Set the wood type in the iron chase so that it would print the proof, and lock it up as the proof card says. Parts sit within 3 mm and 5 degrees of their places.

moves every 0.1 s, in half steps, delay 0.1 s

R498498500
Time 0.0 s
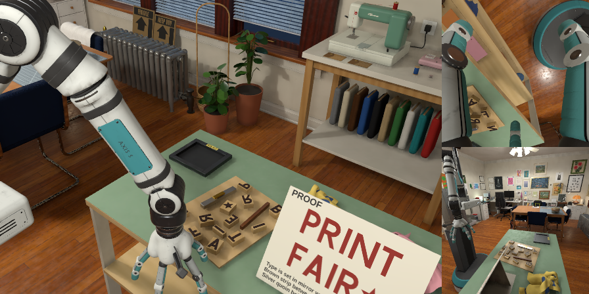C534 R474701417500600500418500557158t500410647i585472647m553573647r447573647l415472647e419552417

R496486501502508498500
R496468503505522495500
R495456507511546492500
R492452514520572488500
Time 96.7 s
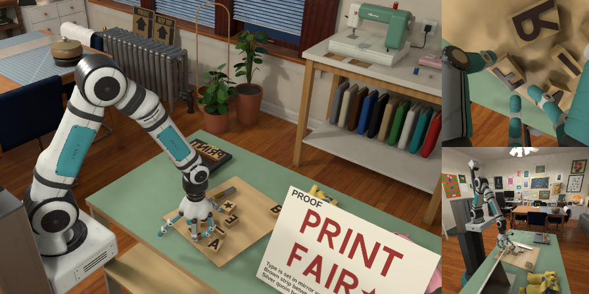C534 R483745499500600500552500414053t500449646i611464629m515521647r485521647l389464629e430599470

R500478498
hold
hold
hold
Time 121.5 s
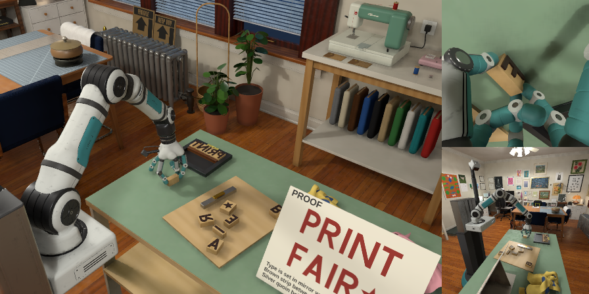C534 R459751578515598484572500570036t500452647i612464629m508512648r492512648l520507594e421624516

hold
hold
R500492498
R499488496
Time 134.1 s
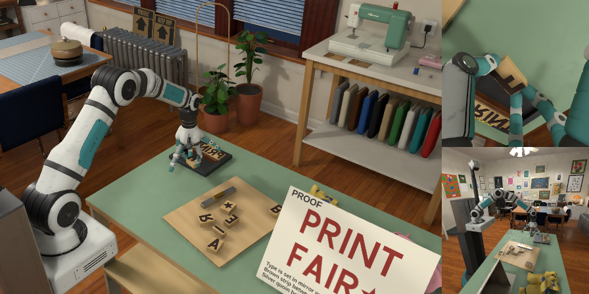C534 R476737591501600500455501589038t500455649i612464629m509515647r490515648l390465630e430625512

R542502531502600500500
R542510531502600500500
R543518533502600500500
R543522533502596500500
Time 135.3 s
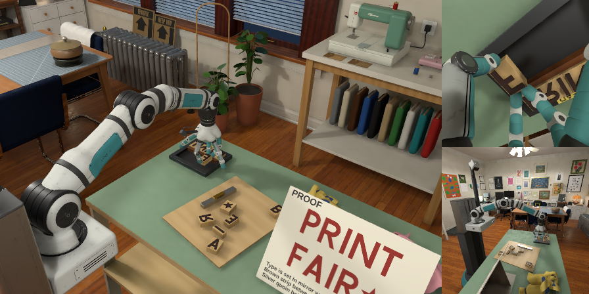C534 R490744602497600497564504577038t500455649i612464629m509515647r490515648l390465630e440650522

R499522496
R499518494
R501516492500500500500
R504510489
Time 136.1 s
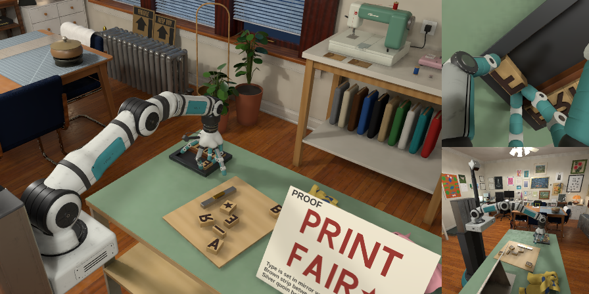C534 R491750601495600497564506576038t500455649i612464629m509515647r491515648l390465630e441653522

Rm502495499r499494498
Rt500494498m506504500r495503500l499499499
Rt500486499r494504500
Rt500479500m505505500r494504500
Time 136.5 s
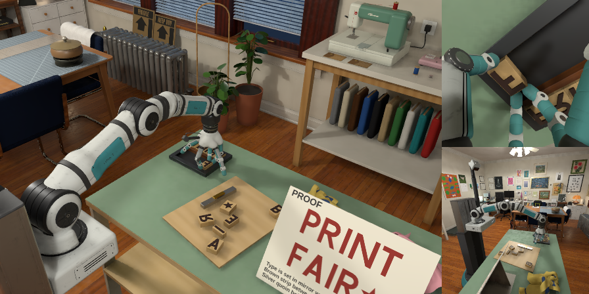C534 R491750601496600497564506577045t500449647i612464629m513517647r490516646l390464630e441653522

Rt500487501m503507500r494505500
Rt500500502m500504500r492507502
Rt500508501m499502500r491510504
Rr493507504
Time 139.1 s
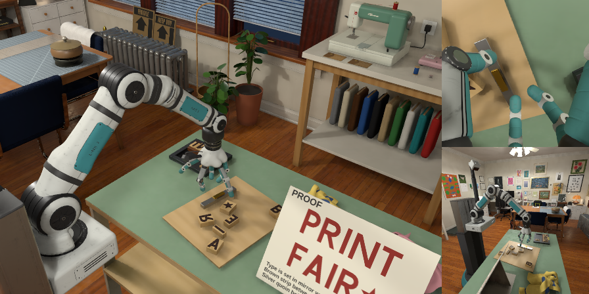C534 R495738547498600499556502583054t500448647i612464629m515521647r485521647l390464630e438612491

R513500370500494498500
R511500370500492498500
R509500370500492500500
R509502370500494500500
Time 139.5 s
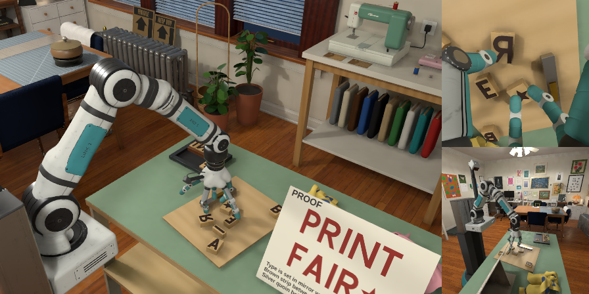C534 R498738519499600499551501586054t500448647i612464629m515521647r485521647l390464630e437604477

R508506368500494498500
R504508391500494498500
R501510427500496498500
R501508463
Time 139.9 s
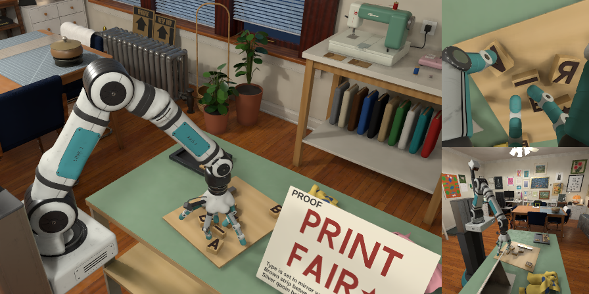C534 R500740494500600501547500588054t500448647i612464629m515521647r485521647l390464630e437602467

R499504486
hold
hold
hold
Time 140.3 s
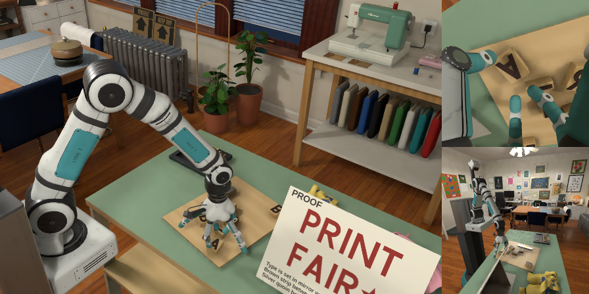C534 R500741491500600500547500588054t500448647i612464629m515521647r485521647l390464630e437602467

R498510500
R496522501
R498528500
R498526500
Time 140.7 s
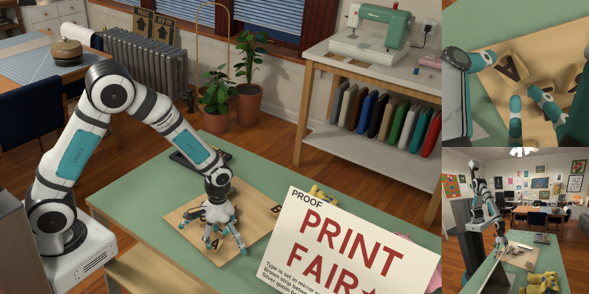C534 R500744491500600500547500588054t500448647i612464629m515521647r485521647l390464630e440603468

R498522500
R498514498
R498506498
hold
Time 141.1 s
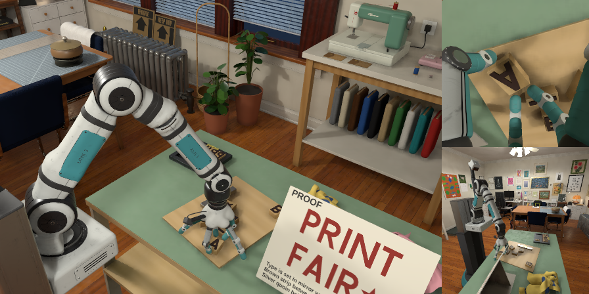C534 R500749492500600500547500588054t500448647i612464629m515521647r485521647l390464630e442605469

hold
Rt500511499m497495500r504495500
R500500498
Rm496495500r504495500
R500498498t500506500m496494499r503494500
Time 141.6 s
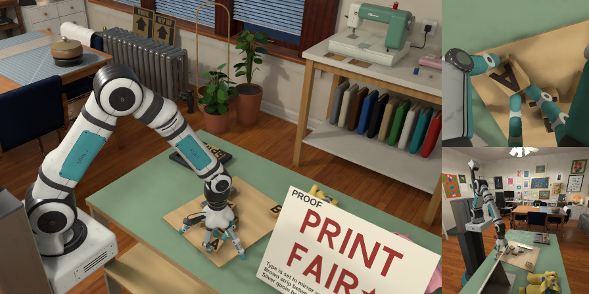C534 R500749492500600500547500588044t500456647i612464629m513519648r487519647l390464630e442605469

Rt500509500m497494500
Rt500512499m497493500r502493500
Rt500515497m497492498r502492499
Rt500517495m495488495r503489497
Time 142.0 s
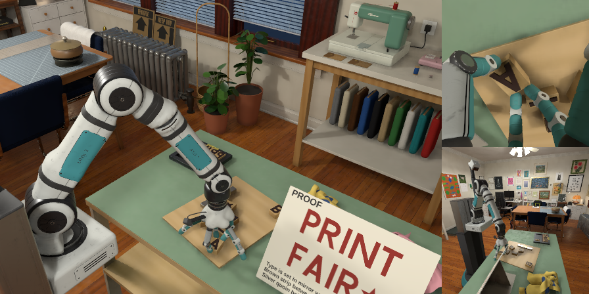C534 R500749491500600500547500588042t500457648i612464629m512518650r488518649l390464630e442605469

Rt500518493m495486494r504486494
hold
hold
hold
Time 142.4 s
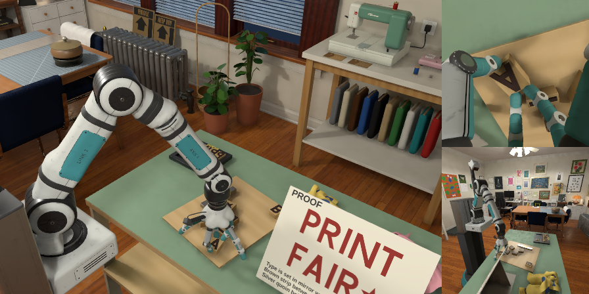C534 R500749492500600500547500588040t500457647i612464629m511517650r489517650l390464630e442605469

R500488498
R500472498
R499458496
R498452500
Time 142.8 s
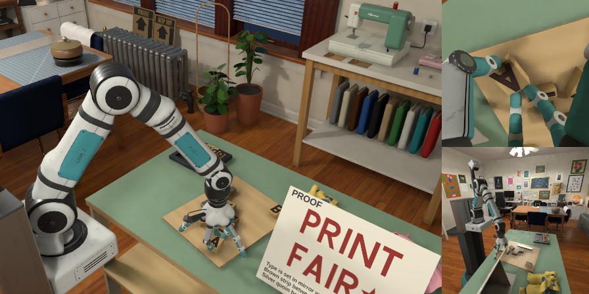C534 R500744491500600500547500588040t500457647i612464629m511517650r488517650l390464630e439603468

R497456517
R495464542
R491480583500504500500
R485492619500506500500
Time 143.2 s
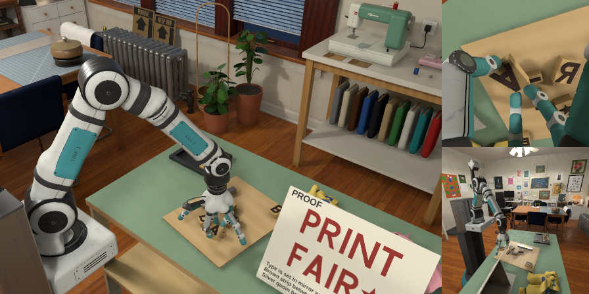C534 R499736501500600500548500588040t500457647i612464629m511517650r488517650l389464630e434601470

R482500635500506500500
R481502638500506500500
R483502637502506500500
R484500635502508500500
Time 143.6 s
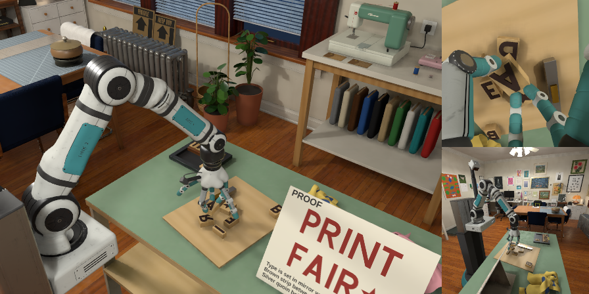C534 R495737531501600499552500585040t500457647i612464629m511517650r488517650l389464630e435606484

R483496637502508500500
R479496640504506499500
R477498639504506501500
R478500634502506502500
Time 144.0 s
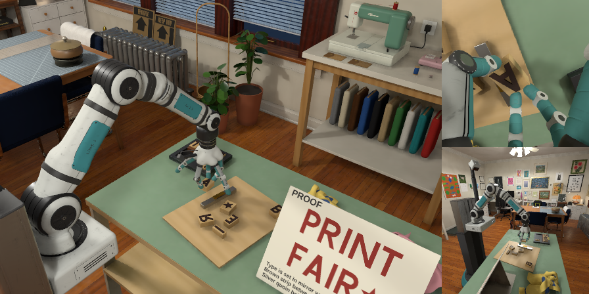C534 R490736562501600500557500582040t500457647i612464629m511517650r488517650l389464630e436615498

R480504632502506500500
R481510632502506500500
R483516627502506500500
R484520621502506500500
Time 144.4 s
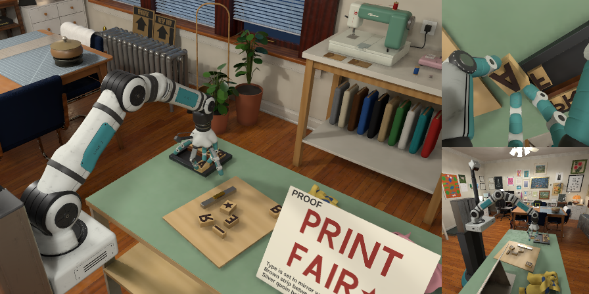C534 R485739591500600499561500579040t500457647i612464629m511517650r488517650l389464630e436631514

R487518594504506499500
R493514560
R497506529
R499502508502500500500
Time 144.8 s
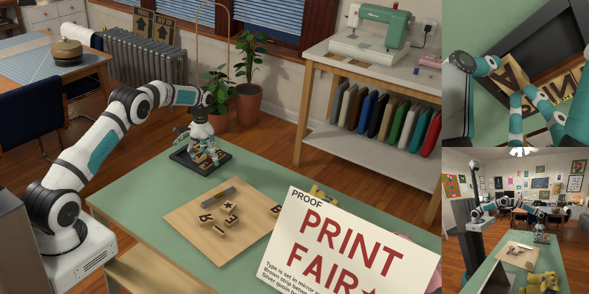C534 R483742607501600500563499578040t500457647i612464629m511517650r488517650l389464630e435645522

hold
R501498496
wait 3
R504496497
hold
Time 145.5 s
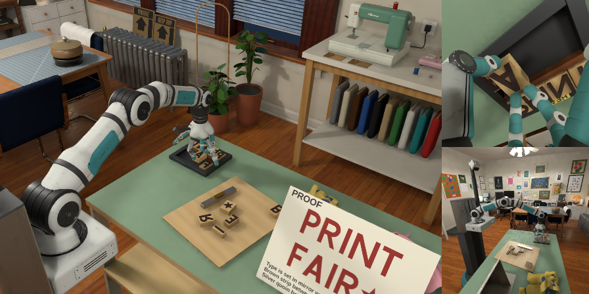C534 R483742607501600501563499578040t500457647i612464629m511517650r488517650l389464630e435645522

hold
R499498496
hold
R500500498
R498508498
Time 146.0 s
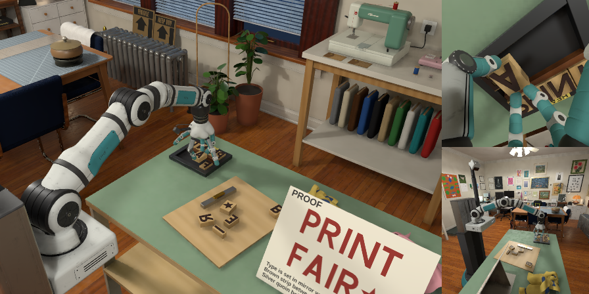C534 R484742607501600501563499577040t500457647i612464629m511517650r488517650l389464630e436645522

R498516500
R500520500
R502520498
R503518493
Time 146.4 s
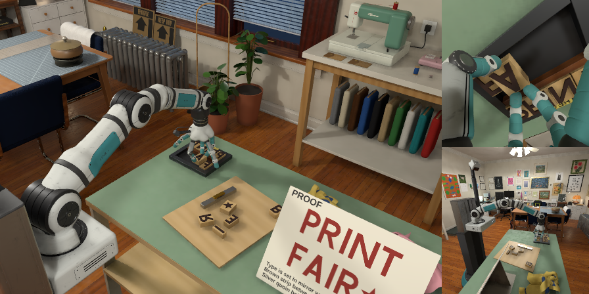C534 R483747607501600501563499578040t500457647i612464629m511517650r488517650l389464630e436648523

R502514491
R502508491
R502502491
R503500493
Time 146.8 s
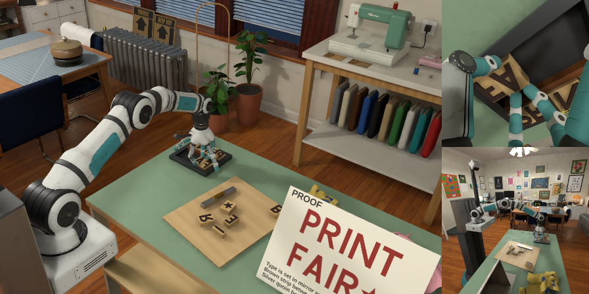C534 R484749606501600501563499577040t500457647i612464629m511517650r489517650l389464630e436648523

R501498496
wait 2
Rt500488500m502503500r498503500
Rt500483499m503504500r497504500
Rt500482499m504506501r496506501
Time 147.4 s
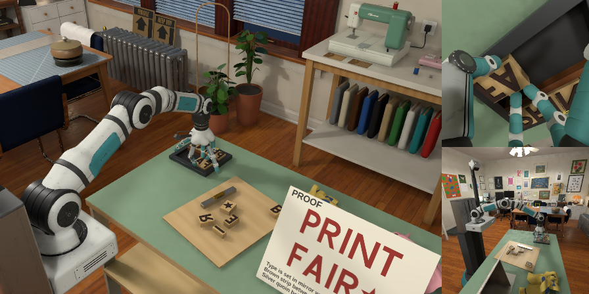C534 R484749606501600501563499577044t500453647i612464629m512517650r488517649l389464630e436648523

Rt500491499m502504500r497504500
Rt500504500m501501499r499501499
Rt500508500m502501498r499500498
Rt500508500r499500498
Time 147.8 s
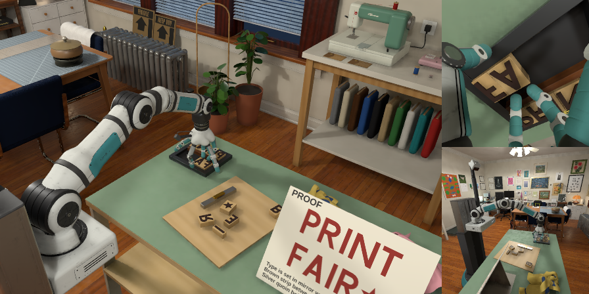C534 R484749606501600501563499577057t500443646i612464629m514521649r485522649l389464630e436648523

Rm501500498r499500498
hold
hold
R497484494
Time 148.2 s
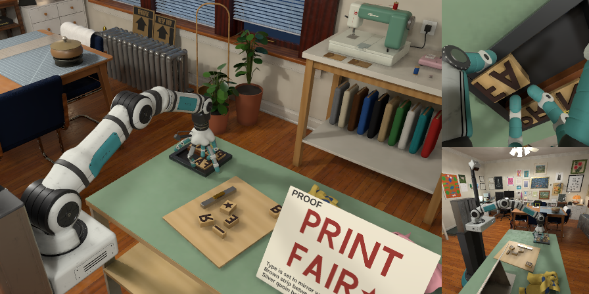C534 R484749606501600501563499577053t500448646i612464629m515521647r485521647l389464630e436648523

R496470491
R502458479500508500500
R513456461500518500500
R520462423500536500500
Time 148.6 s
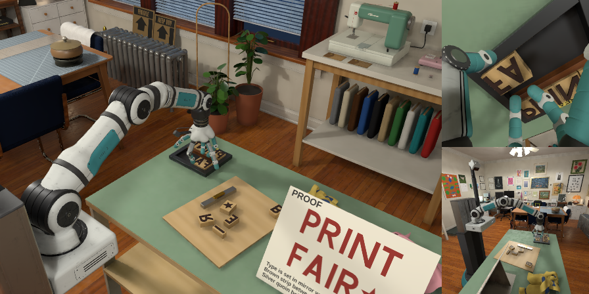C534 R485742602501600501568499573054t500448646i612464629m515521647r485521647l389464630e436640520

R524472386500550502500
R525484371500556502500
R525494371498558500500
R524496374498558500500
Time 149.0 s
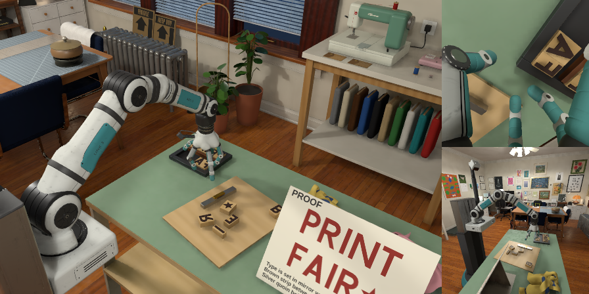C534 R491739576501600501592499540054t500448646i612464629m515521647r485521647l389464630e437623506

R525496371500558502500
R525496371500558502500
R525500371498556500500
R523500372498556500500
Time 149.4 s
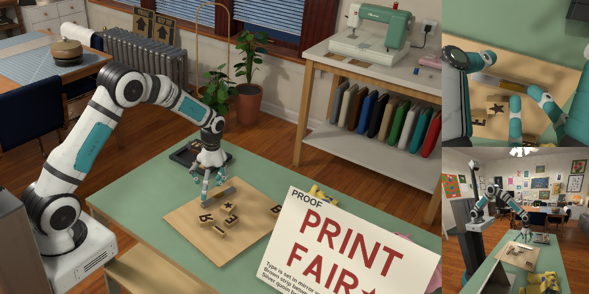C534 R496738548500600501600500497054t500448646i612464629m515521647r485521647l389464630e438612492

R523500372498558500500
R525498371498558500500
R527500371498556500500
R527502373500556500500
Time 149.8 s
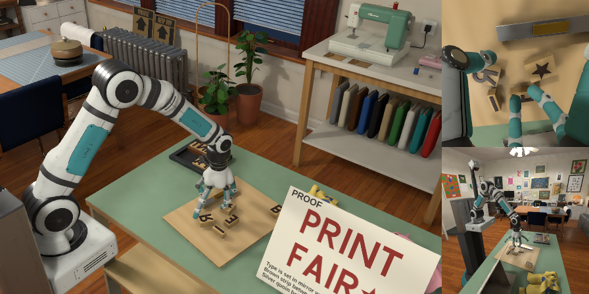C534 R502739520500600500589500455054t500448646i612464629m515521647r485521647l389464630e439607479

R525504382500554500500
R516508410498542500500
R510510443498526500500
R504506475498510500500
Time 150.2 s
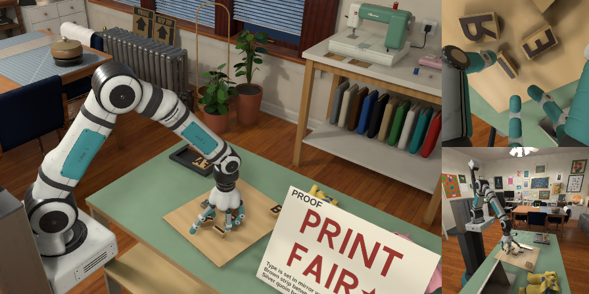C534 R506741500500600501571501429054t500448646i612464629m515521647r484521647l389464630e441605471

hold
hold
hold
hold
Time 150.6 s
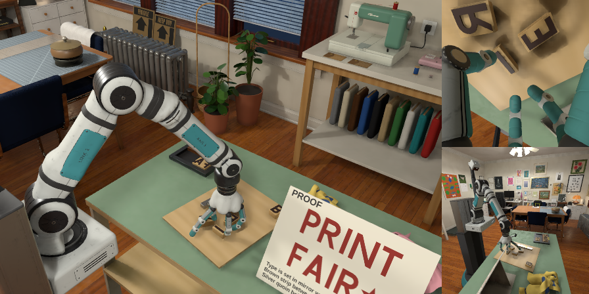C534 R507741500500600500570500429054t500448646i612464629m515521647r484521647l389464630e442605471

hold
R498500500
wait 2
R498498498
hold
Rt500488500m496495500r504495500
hold
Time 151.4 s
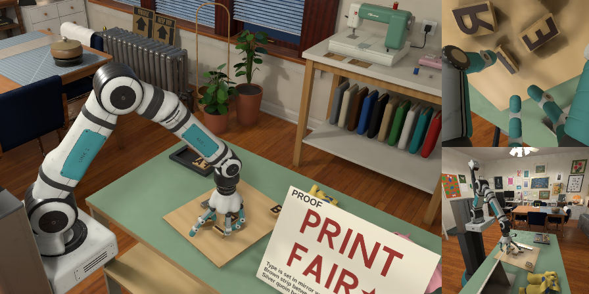C534 R506741500500600500570500429054t500448646i612464629m515521647r485521647l389464630e442605471

Rm496495500r504495500
Rt500497500m496495500r504495500
Rm496494499r504495500
Rr503495500
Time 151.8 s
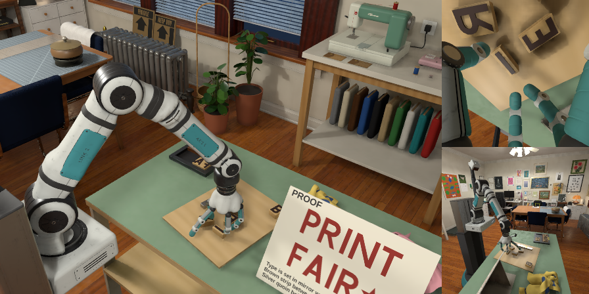C534 R506741500500600500570500429051t500437646i612464629m511515647r489515647l389464630e442605471

hold
hold
hold
hold
R498510498
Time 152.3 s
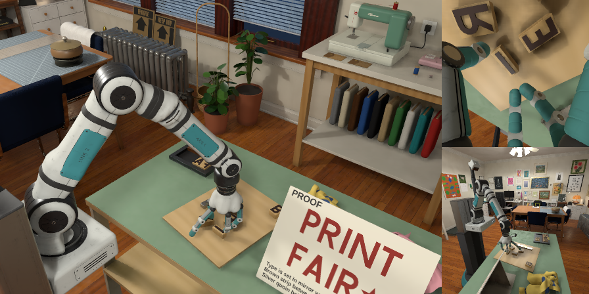C534 R506741500500600500570500429045t500437646i612464629m508511646r492511647l389464630e442605471

R498522498500502500500
R498530498
R498528498
R498522498
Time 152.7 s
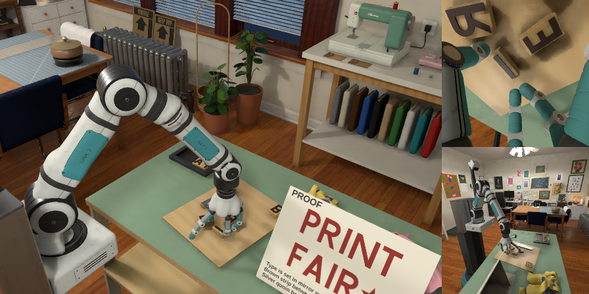C534 R506746500499600500569500428045t500437646i612464629m508511646r492511647l389464630e445608473

R498516498
hold
R500500500
hold
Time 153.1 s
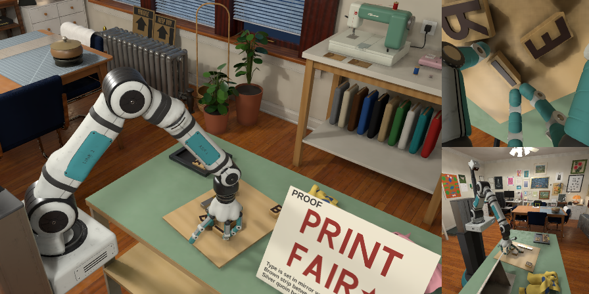C534 R506749500500600500569500428045t500437646i612464629m508511646r492511647l389464630e446609473

hold
Rt500514500m499499500r501499499
Rt500518500r501499500
hold
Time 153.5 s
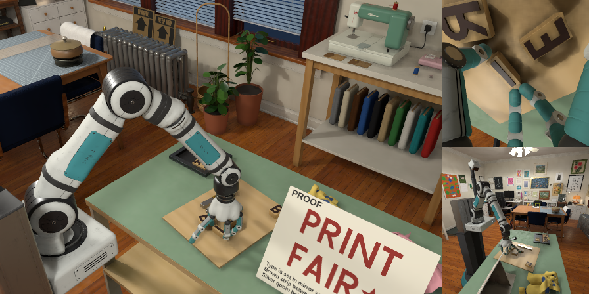C534 R506749500500600500569500428037t500447647i612464629m508511646r492511647l389464630e446609473

Rt500510500m499499500r501499500
Rt500514499m499496500r502496499
Rt500518497m499493499r503493497
Rt500521496m499492499r503490496
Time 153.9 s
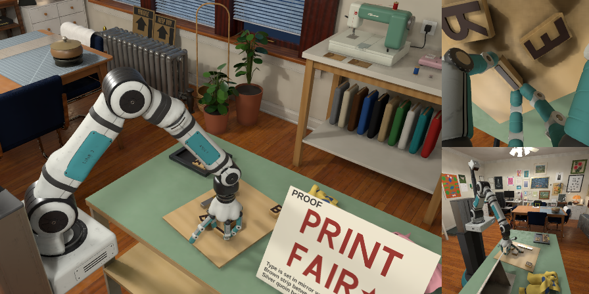C534 R506749500500600500569500428037t500453648i612464629m508514649r493514648l389464630e446609473

Rt500522494m499488496r503486493
Rt500522493m498485493r502484493
Rt500520493m500485493r500483492
hold
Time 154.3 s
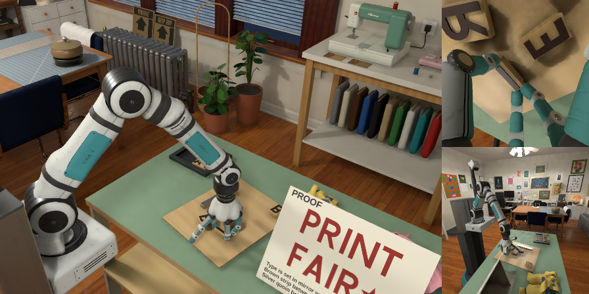C534 R506749500500600500569500428036t500453648i612464629m508513649r492513648l389464630e446609473

hold
R498486498
R498470498
R498458498
R496454503500498500500
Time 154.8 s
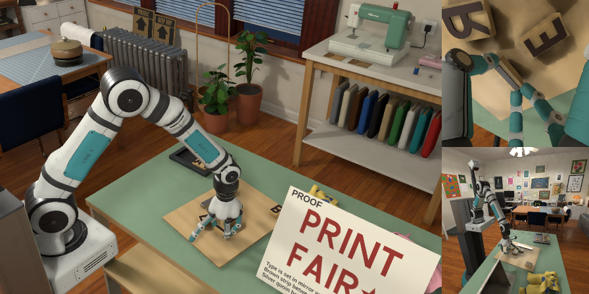C534 R506745500500600500569500428036t500453647i612464629m508513649r492513648l389464630e443606472

R495456519500492500500
R492466542500482500500
R480482579500464500500
R470494613502450500500
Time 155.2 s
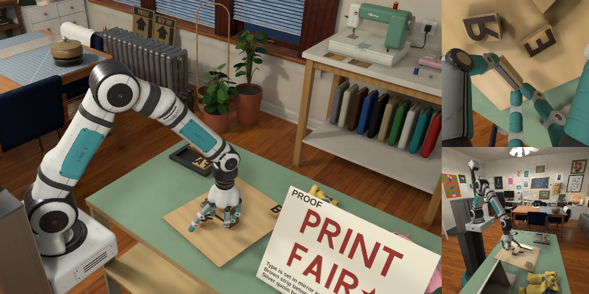C534 R504737507500600500577500436036t500453647i612464629m508513649r492513648l389464630e438604474

R467496628502444500500
R467494630502442502500
R469496630502442502500
R471498629502442500500
